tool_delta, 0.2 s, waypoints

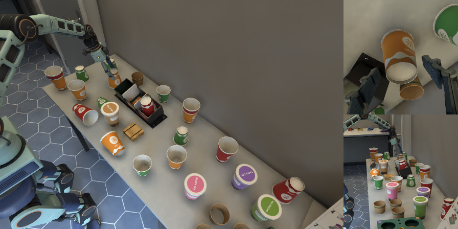R -320 812 981, 33 94 5, -17 0 99, 89. Base. Camera 915, 5 78 63, 100 -6 0

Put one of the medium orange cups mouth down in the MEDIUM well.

R501500506499499500469 B500500500
